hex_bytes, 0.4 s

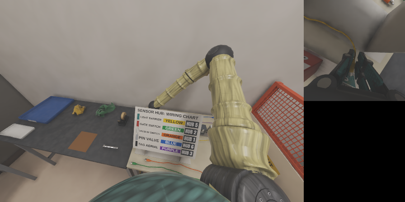R 10 756 509, -3 98 -21, -100 -5 -9, 14. Base. Camera 1680, 0 65 76, 100 0 0

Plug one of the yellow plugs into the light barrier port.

81B7FD7EC72A7DAAB7FFF800800800
